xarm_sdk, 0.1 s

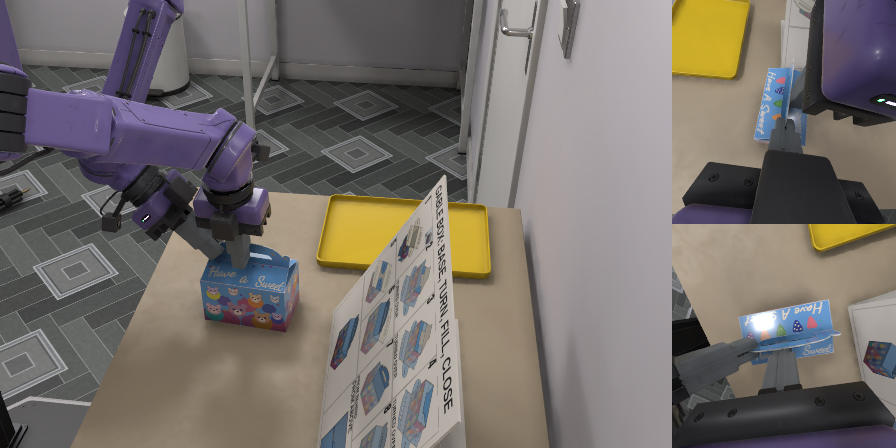R 512 -40 117, 2 15 -99, 99 -10 0, 0. L 467 -21 114, 70 -7 -71, -10 -99 -1, 1. Base. Camera 761 -916 837, -10 80 -59, 99 12 0
right.set_servo_cartesian([512.5, -40.3, 117.2, 180.0, -8.4, 84.1])
right.set_gripper_position(0)
left.set_servo_cartesian([467.1, -20.6, 113.9, -179.5, -44.9, -6.3])
left.set_gripper_position(8)
base.move(0.0, 0.0, 0.0)

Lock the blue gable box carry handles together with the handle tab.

right.set_servo_cartesian([512.4, -42.0, 117.6, 180.0, -8.4, 84.1])
right.set_gripper_position(3)
left.set_servo_cartesian([467.1, -21.0, 114.2, -179.7, -44.9, -6.6])
left.set_gripper_position(0)
base.move(-0.2, 0.0, 0.0)
